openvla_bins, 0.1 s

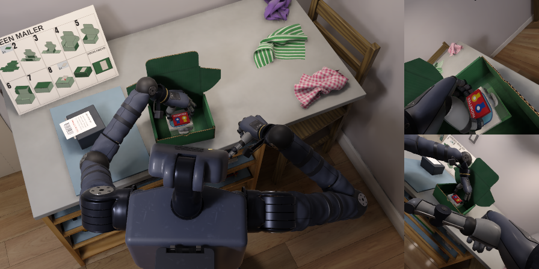R 143 15 1542, -8 42 91, -55 -78 31, 17, tips 122 1 31, 20 37 110, 7 28 98, -5 28 97, -26 40 96. L -78 -69 1725, 2 51 86, -97 22 -11, 57, tips 15 -7 124, 21 -80 125, 4 -80 125, -13 -72 121, -27 -75 109. Base. Camera 2307, 0 -52 -86

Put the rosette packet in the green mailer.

129 123 131 130 126 127 44 128 128 128 128 128 128 128 128 128 128 128 128 128 128 128 128 125 123 128 128 128 172 128 130 128 128 125 128 128 125 128 128 125 128 128 125 128 128 128 128
